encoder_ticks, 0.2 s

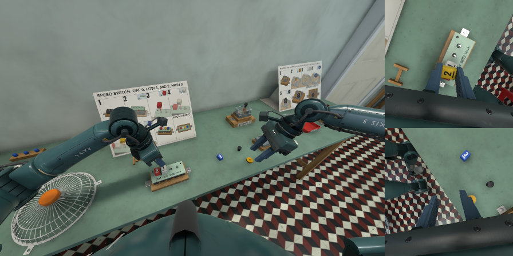R joints 104 72 -112 115 -72 64 -49, 401 -253 128, 2 40 -92, 100 -7 -1, 42. L joints 53 40 -56 123 -112 96 10, 395 105 113, 13 -24 -96, -87 -50 0, 26. Torso joints 354. Base. Camera 114 -3 510, 75 -3 -66, -4 -100 0
3235,2865,768,3351,1234,2778,1486,42,2655,2500,1416,3444,771,3136,2162,26,354,0,0,2048

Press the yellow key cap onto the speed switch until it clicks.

3234,2865,768,3351,1234,2778,1485,42,2668,2456,1387,3404,776,3126,2072,14,354,0,0,2048
